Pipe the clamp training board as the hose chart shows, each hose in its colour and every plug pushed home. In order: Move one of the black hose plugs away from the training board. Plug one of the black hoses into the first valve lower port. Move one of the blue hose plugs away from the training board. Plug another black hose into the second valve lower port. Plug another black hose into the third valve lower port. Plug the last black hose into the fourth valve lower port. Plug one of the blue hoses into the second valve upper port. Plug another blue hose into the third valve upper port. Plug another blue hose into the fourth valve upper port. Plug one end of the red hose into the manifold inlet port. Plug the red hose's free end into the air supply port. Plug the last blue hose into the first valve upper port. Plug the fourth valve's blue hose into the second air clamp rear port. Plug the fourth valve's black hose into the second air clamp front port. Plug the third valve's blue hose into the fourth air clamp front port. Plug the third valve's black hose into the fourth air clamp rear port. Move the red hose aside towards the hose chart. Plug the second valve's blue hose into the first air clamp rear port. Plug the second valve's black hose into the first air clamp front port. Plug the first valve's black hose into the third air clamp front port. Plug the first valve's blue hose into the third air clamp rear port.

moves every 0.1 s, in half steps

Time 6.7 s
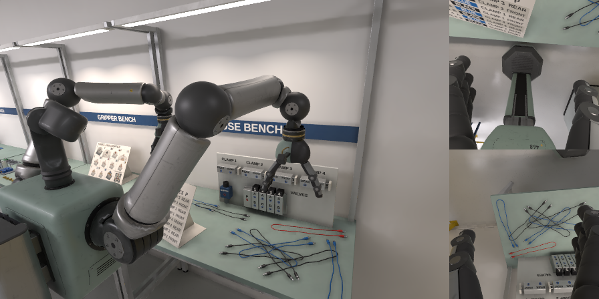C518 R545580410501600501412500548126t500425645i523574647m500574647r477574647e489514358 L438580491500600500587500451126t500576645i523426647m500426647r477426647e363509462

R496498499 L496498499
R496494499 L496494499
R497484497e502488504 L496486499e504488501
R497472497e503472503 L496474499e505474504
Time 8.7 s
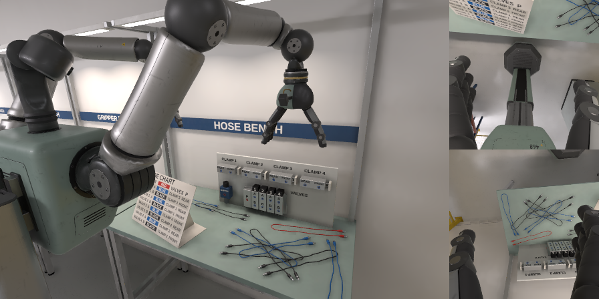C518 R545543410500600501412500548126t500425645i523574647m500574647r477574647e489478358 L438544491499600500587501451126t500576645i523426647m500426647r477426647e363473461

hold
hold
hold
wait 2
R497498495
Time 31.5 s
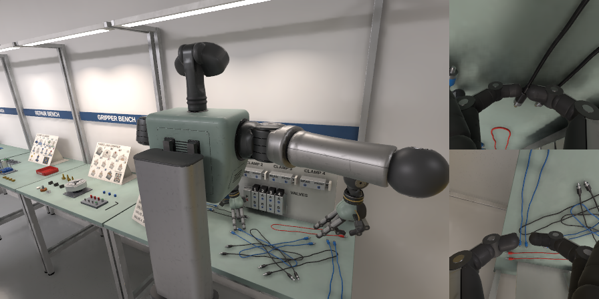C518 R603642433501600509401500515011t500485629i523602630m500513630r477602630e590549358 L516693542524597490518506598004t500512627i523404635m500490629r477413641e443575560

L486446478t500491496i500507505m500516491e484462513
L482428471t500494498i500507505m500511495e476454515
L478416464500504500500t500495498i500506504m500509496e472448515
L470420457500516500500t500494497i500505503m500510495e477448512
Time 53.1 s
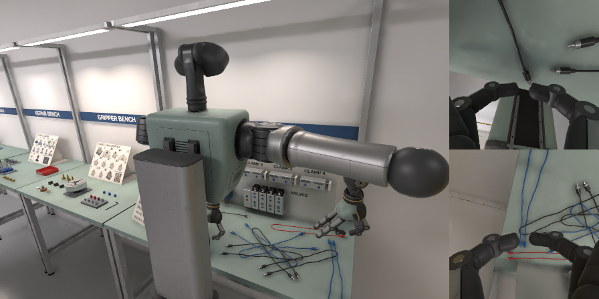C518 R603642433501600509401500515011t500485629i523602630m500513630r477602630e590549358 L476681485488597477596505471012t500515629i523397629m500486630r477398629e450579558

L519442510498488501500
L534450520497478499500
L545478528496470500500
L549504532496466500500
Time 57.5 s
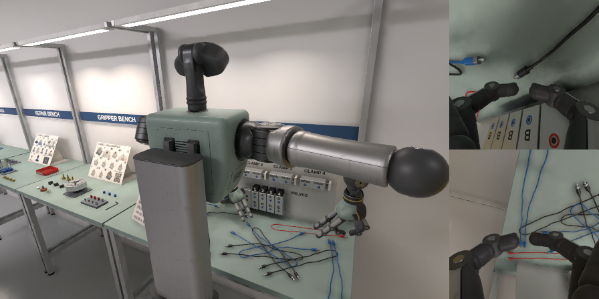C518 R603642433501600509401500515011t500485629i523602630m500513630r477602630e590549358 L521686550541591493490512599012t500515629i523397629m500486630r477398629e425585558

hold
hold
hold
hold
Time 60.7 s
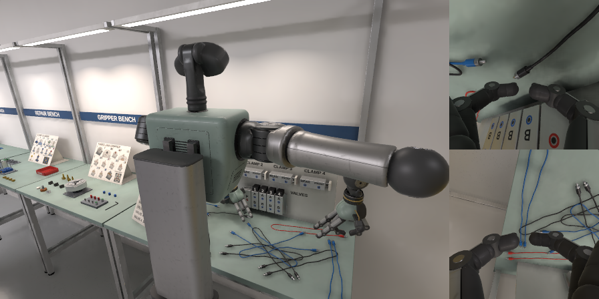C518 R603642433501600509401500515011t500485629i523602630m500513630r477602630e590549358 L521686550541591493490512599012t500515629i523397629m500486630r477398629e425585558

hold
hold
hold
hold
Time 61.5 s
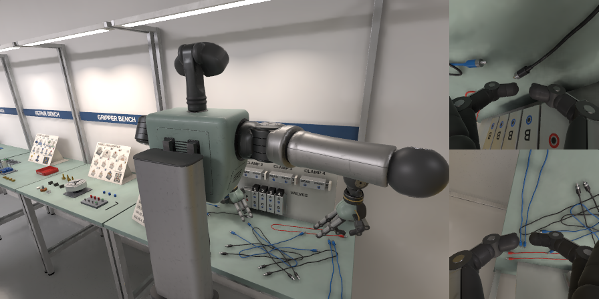C518 R603642433501600509401500515011t500485629i523602630m500513630r477602630e590549358 L521686550541591493490512599012t500515629i523397629m500486630r477398629e425585558

hold
hold
hold
hold
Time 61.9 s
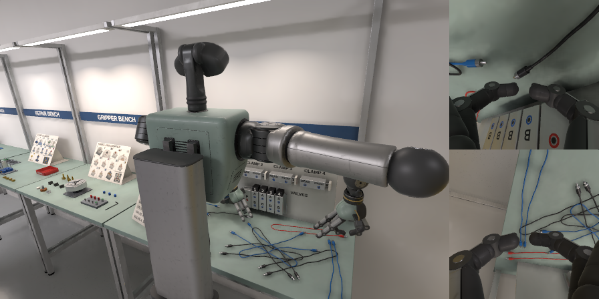C518 R603642433501600509401500515011t500485629i523602630m500513630r477602630e590549358 L521686550541591493490512599012t500515629i523397629m500486630r477398629e425585558

hold
hold
hold
hold
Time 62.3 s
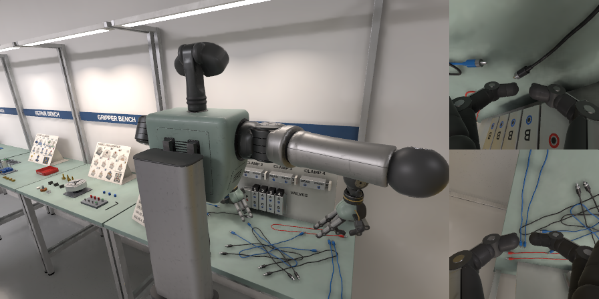C518 R603642433501600509401500515011t500485629i523602630m500513630r477602630e590549358 L521686550541591493490512599012t500515629i523397629m500486630r477398629e425585558

hold
hold
hold
hold
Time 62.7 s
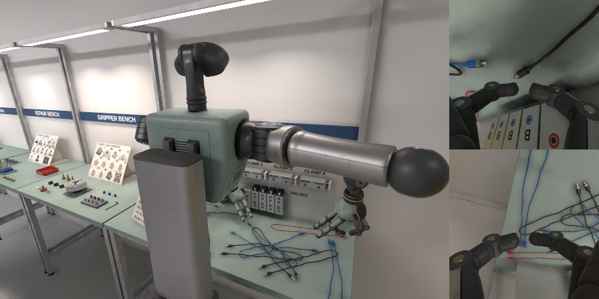C518 R603642433501600509401500515011t500485629i523602630m500513630r477602630e590549358 L521686550541591493490512599012t500515629i523397629m500486630r477398629e425585558

hold
hold
hold
hold
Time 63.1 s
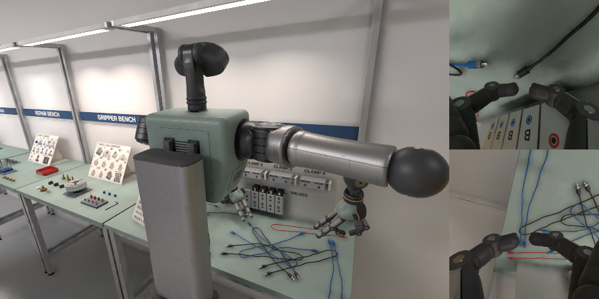C518 R603642433501600509401500515011t500485629i523602630m500513630r477602630e590549358 L521686550541591493490512599012t500515629i523397629m500486630r477398629e425585558

hold
hold
hold
hold
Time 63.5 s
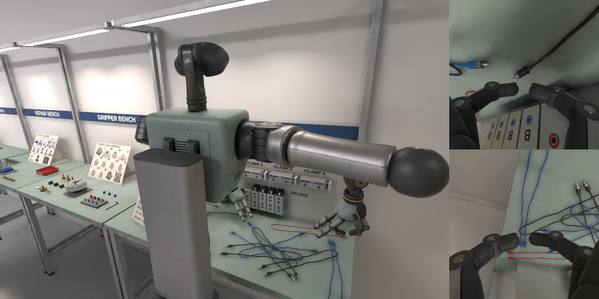C518 R603642433501600509401500515011t500485629i523602630m500513630r477602630e590549358 L521686550541591493490512599012t500515629i523397629m500486630r477398629e425585558

hold
hold
hold
hold
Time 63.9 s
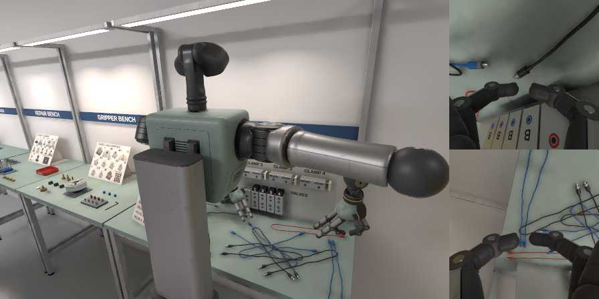C518 R603642433501600509401500515011t500485629i523602630m500513630r477602630e590549358 L521686550541591493490512599012t500515629i523397629m500486630r477398629e425585558

hold
hold
hold
hold
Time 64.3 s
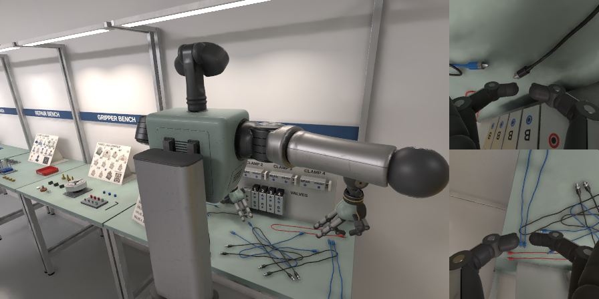C518 R603642433501600509401500515011t500485629i523602630m500513630r477602630e590549358 L521686550541591493490512599012t500515629i523397629m500486630r477398629e425585558

hold
hold
hold
hold
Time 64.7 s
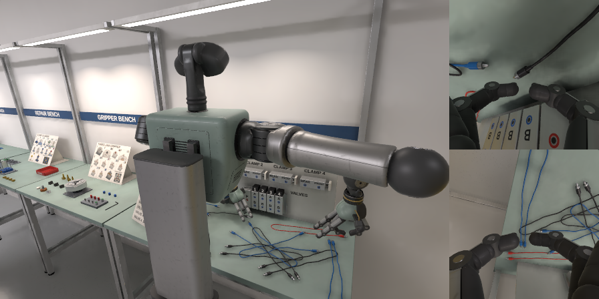C518 R603642433501600509401500515011t500485629i523602630m500513630r477602630e590549358 L521686550541591493490512599012t500515629i523397629m500486630r477398629e425585558

hold
hold
hold
hold
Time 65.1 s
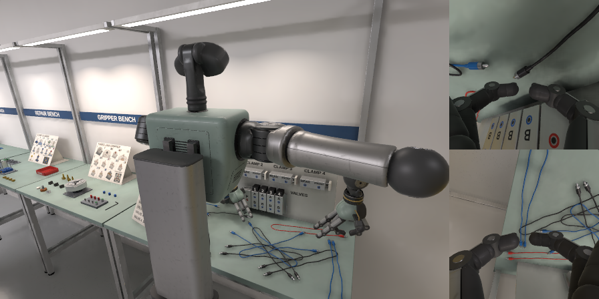C518 R603642433501600509401500515011t500485629i523602630m500513630r477602630e590549358 L521686550541591493490512599012t500515629i523397629m500486630r477398629e425585558

hold
hold
hold
hold
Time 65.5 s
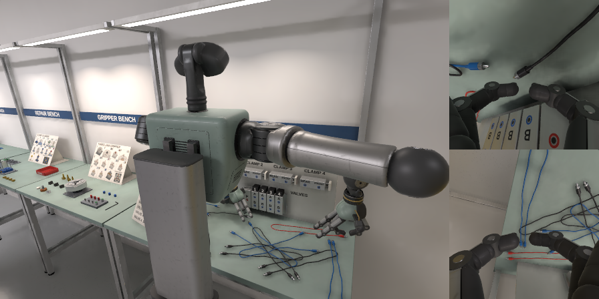C518 R603642433501600509401500515011t500485629i523602630m500513630r477602630e590549358 L521686550541591493490512599012t500515629i523397629m500486630r477398629e425585558

hold
hold
L498508501500502500500
L502520504500504500500
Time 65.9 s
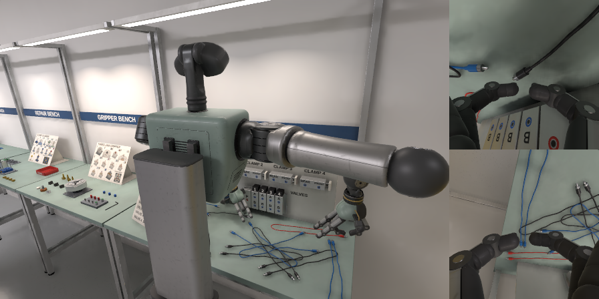C518 R603642433501600509401500515011t500485629i523602630m500513630r477602630e590549358 L521687550541591493491512599012t500515629i523397629m500486630r477398629e426585558

L502528504499504498500
L500530504499504498500
L498526501
L497518499
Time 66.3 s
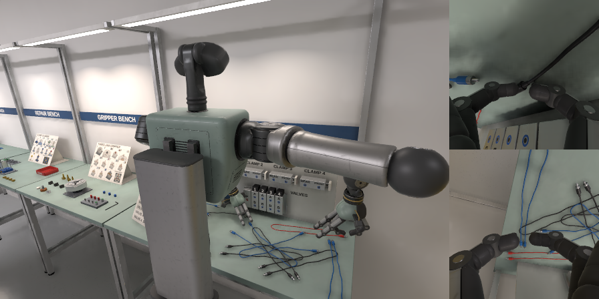C518 R603642433501600509401500515011t500485629i523602630m500513630r477602630e590549358 L522694551541591491494513599012t500515629i523397629m500486630r477398629e428588557

L497512499m500501500
L497510499
L496510497
hold
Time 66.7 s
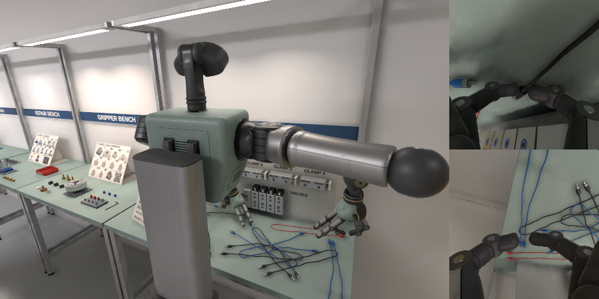C518 R603642433501600509401500515011t500485629i523602630m500513630r477602630e590549358 L522695552542591492493512599009t500513627i523397629m500487630r477398629e429589556

Lt500499502m500503500
Lt500498502m500505500
hold
Lt500501501i500501501m500503498
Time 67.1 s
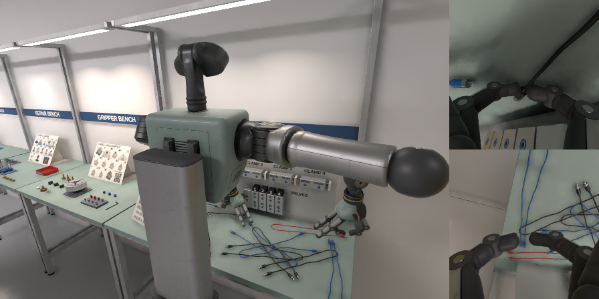C518 R603642433501600509401500515011t500485629i523602630m500513630r477602630e590549358 L522695552542591492493512599006t500512627i523397629m500488631r477398629e429589556

Lt500496499i500504503m500511494r500502502
Lt500492496i500506505m500517489r500506505
Lt500490496i500506505m500517489r500508506
Li500506505m500515490r500507506
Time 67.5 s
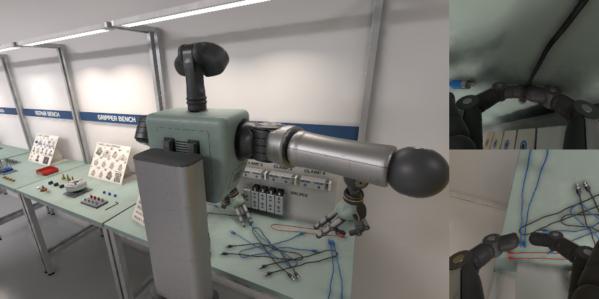C518 R603642433501600509401500515011t500485629i523602630m500513630r477602630e590549358 L522695552542591492493512599000t500510626i523402633m500495628r477404635e429589556

Lt500491497i500506505r500506505
Lt500491496i500506505r500507504
Lt500491496i500507505m500516490
Lr500503502
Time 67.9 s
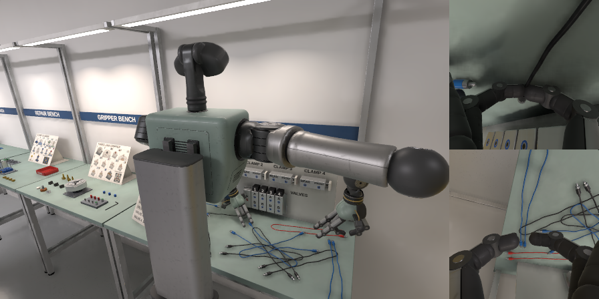C518 R603642433501600509401500515011t500485629i523602630m500513630r477602630e590549358 L522695551542591491494513599000t500509626i523405636m500494628r477413641e429589556

L495498496t500491496
L494486494t500490495i500507505
L492470493503498501500t500489494i500507504m500517488
L487456489503494501500t500491495i500505503m500515490
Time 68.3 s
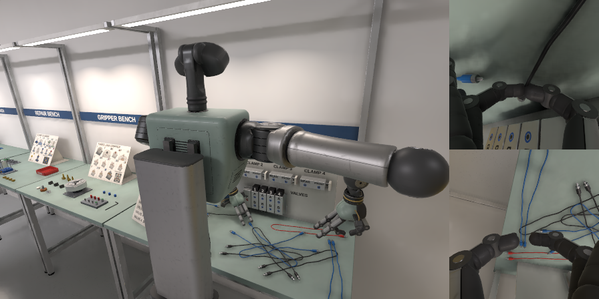C518 R603642433501600509401500515011t500485629i523602630m500513630r477602630e590549358 L521691550541591492492512599000t500509628i523412641m500494630r477414642e427588557

L473462480503486501500t500494497i500504502m500510494r500498499
L461476474504476503500t500495498i500505503m500508496
L465488473505470504500t500494497m500510494e476500497
L480494479506468506500i500504502m500509495
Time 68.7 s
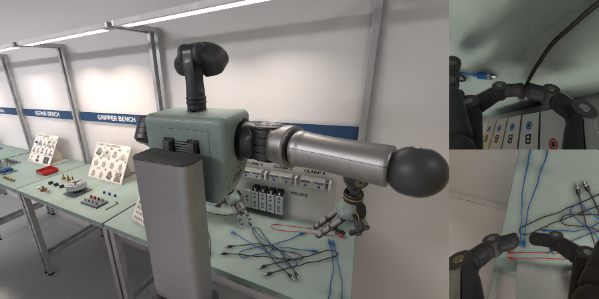C518 R603642433501600509401500515011t500485629i523602630m500513630r477602630e590549358 L515686545539592502473509596000t500509629i523417643m500494631r477412641e420586557

L504494486504468507500
L530490493504468507500
L544486497504468507500i500501500m500511493
L545484496502468508500i500502500
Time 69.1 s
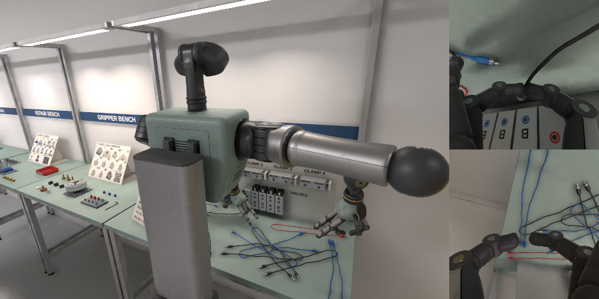C518 R603642433501600509401500515011t500485629i523602630m500513630r477602630e590549358 L521684544532594513450505587000t500509629i523420644m500494631r477412641e428589556

L536482494501468506500i500502501m500510494
L523482492501468506500i500502501
L514482488499468507500
L508484486498468508500e557504487
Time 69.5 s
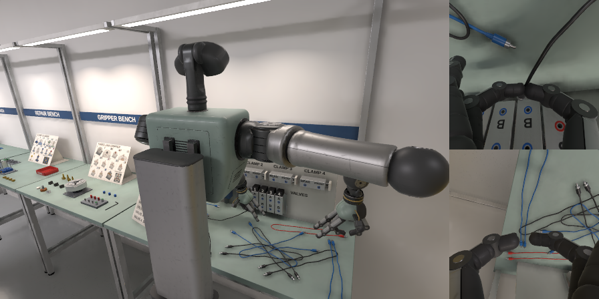C518 R603642433501600509401500515011t500485629i523602630m500513630r477602630e590549358 L526681542523595519431502572000t500509629i523422645m500494631r477412641e440592554

L506488490498470508500
L508492493498474508500
L507504501498482505500
L508514511499490503500
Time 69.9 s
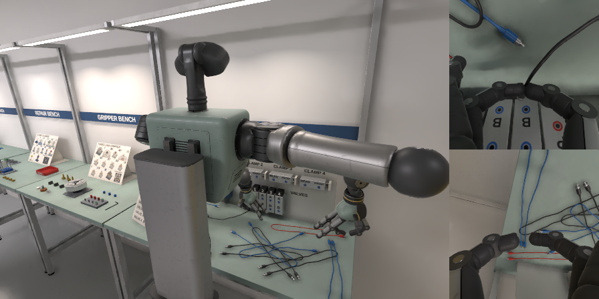C518 R603642433501600509401500515011t500485629i523602630m500513630r477602630e590549358 L528680542516596521420500560000t500509629i523422645m500494631r477412641e449592551

L503514514
hold
L497500499
hold
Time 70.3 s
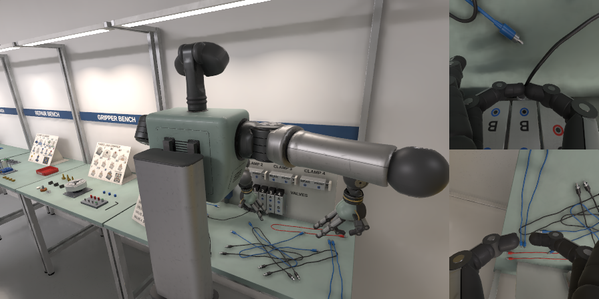C518 R603642433501600509401500515011t500485629i523602630m500513630r477602630e590549358 L529682544515597521419500558000t500509629i523422645m500494631r477412641e450593551

hold
hold
hold
L499494510
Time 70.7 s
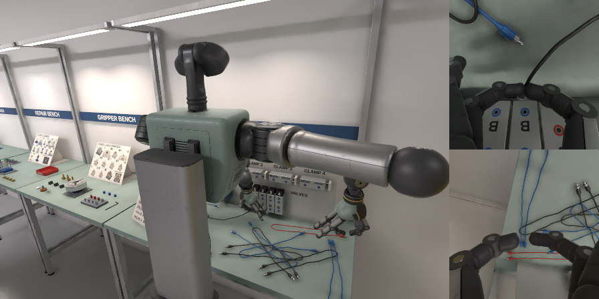C518 R603642433501600509401500515011t500485629i523602630m500513630r477602630e590549358 L529682544515597521419500559000t500509629i523422645m500494631r477412641e450593551

L502488520
L502486524
L502488524
L503496519
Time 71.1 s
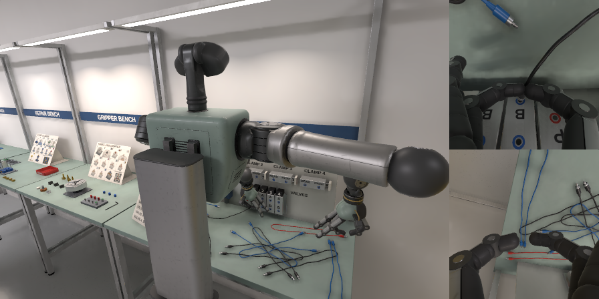C518 R603642433501600509401500515011t500485629i523602630m500513630r477602630e590549358 L530680549515597521419500559000t500509629i523422645m500494631r477412641e450591552

L504504511
L507504512
L507500517t500492495m500512492
Lt500491495m500514491
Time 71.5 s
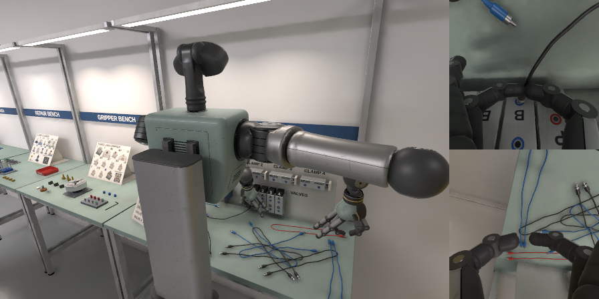C518 R603642432502600509401500515011t500485629i523602630m500513630r477602630e590549358 L530681549515597521419500559000t500509629i523422645m500494631r477412641e451591552

Lt500490494m500516490
Lt500489493m500518488
Lt500488492m500519486
hold
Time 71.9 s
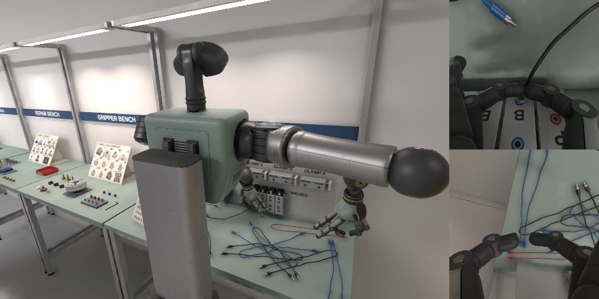C518 R603642432501600509401500515011t500485629i523602630m500513630r477602630e590549358 L530681549515597521419500559000t500509629i523422645m500494630r477412641e451591552

hold
L506498511
L504498507
L501498502
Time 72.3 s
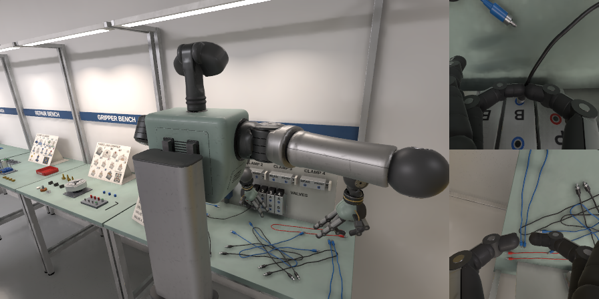C518 R603642433501600509401500515011t500485629i523602630m500513630r477602630e590549358 L530681549515597521419500559000t500509628i523422645m500495630r477412641e451591552

L497498499
L495498496
L493496492
L492496489
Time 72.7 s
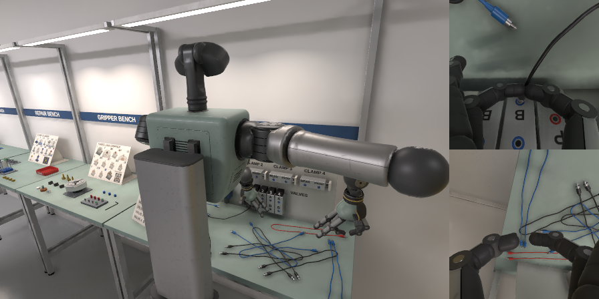C518 R603642433501600509401500515011t500485629i523602630m500513630r477602630e590549358 L530680549515597521419500559000t500509629i523422645m500495630r477412641e450591552

L491498487t500491494i500501500m500514491
L492498489t500495497i500502501m500509495
Li500501500
hold
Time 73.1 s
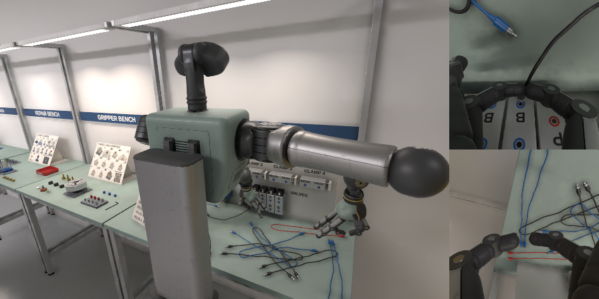C518 R603642433501600509401500515011t500485629i523602630m500513630r477602630e590549358 L529680546515597521419500559000t500509629i523423646m500494631r477412641e449592552

Lt500494496
Li500499500
hold
hold
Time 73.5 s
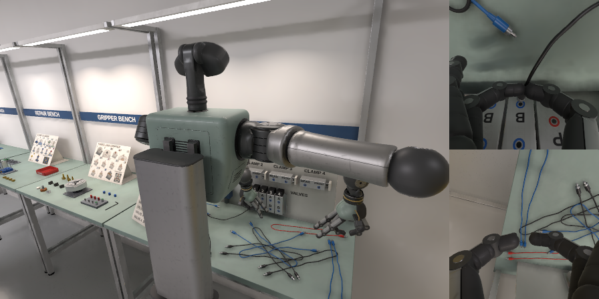C518 R603642433501600509401500515011t500485629i523602630m500513630r477602630e590549358 L529680547515597521419500559000t500509629i523422645m500494631r477412641e449592552

L501498506
L503498514
L504502516
L505506513
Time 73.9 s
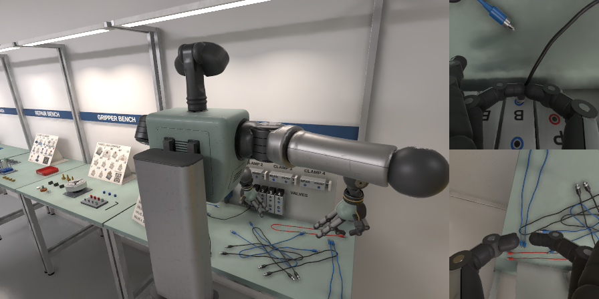C518 R603642433501600509401500515011t500485629i523602630m500513630r477602630e590549358 L530681549515597521419500559000t500509629i523422645m500494631r477412641e450591552

L507504512t500493496m500511493
L506500515t500492495m500512492
L506498515t500491494m500514491
Lt500490493m500516489
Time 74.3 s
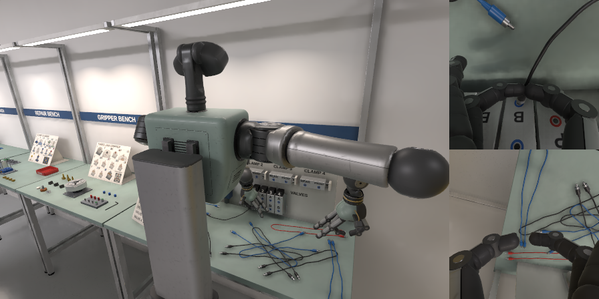C518 R603642432502600509401500515011t500485629i523602630m500513630r477602630e590549358 L530681549515597521419500559000t500509629i523422645m500494630r477412641e450591551

Lt500488493m500517488
Lt500487491m500519486
Lt500488492
L509496513t500488492
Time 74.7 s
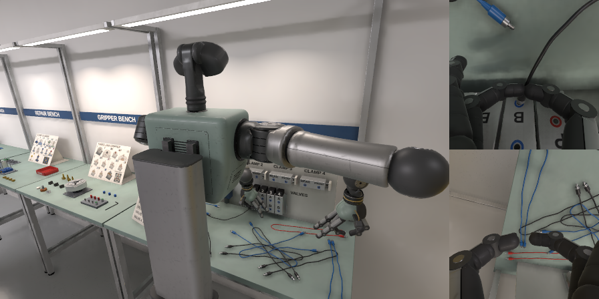C518 R603642433501600509401500515011t500485629i523602630m500513630r477602630e590549358 L530681549515597521420500559000t500509629i523422645m500494630r477412641e450592551

L512496509
L517496507
L519498506
L520496507
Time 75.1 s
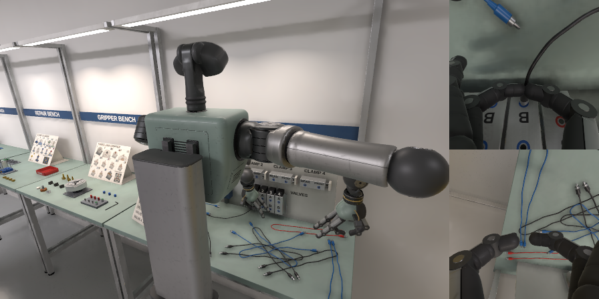C518 R603642433501600509401500515011t500485629i523602630m500513630r477602630e590549358 L532682549515597521419500559000t500509629i523422645m500494630r477412641e452592551

L515496510
L514496513
L512496518
L512496518
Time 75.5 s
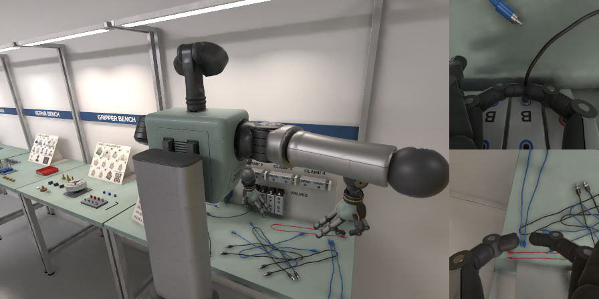C518 R603642433502600509401500515011t500485629i523602630m500513630r477602630e590549358 L533682549514597521419500559000t500509629i523422645m500494630r477412641e453592550

L517496523
L519496526
L520496528m500519487
hold
